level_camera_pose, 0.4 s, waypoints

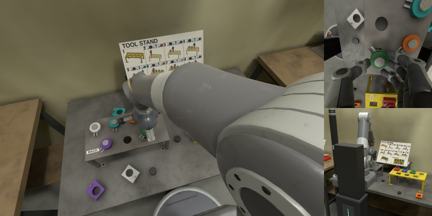R -64 622 286, 0 100 0, -29 0 96, 42, tips 0 -31 175, 30 30 178, 0 35 178, -30 19 175. Base. Camera 839, 0 84 54, 100 0 0
R484655322500600500471500596042t500500500i500500500m500500500r500500500 B500500500

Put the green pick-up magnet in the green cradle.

R485626322500600500471500596028t500519494i500488497m500483496
